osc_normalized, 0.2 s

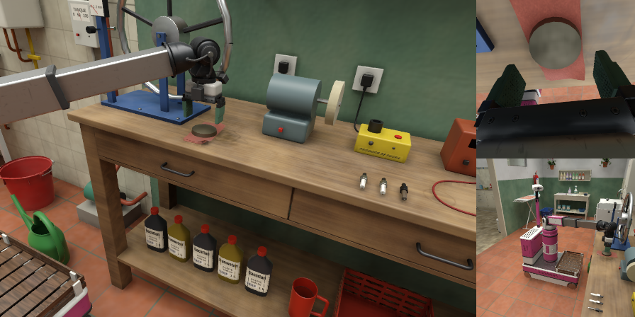R 686 -604 61, -1 0 -100, 7 -100 0, 94. Camera -45 -1042 379, 81 35 -48, 43 -90 7

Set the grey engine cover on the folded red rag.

[-0.131, 0.001, 0.139, 0.000, 0.000, 0.000, -1.00]
